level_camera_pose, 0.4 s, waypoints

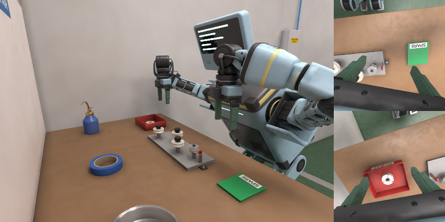R -23 227 1094, 0 100 0, 42 0 -91, 94. L 187 206 630, -1 100 0, 16 0 -99, 100. Base. Camera 1223, -1 26 97, 100 3 0
R494557524500600500542500409094 L547552407499600500516500401100 B500500500

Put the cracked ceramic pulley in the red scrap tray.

R503555525500600500542500409100 L547551407
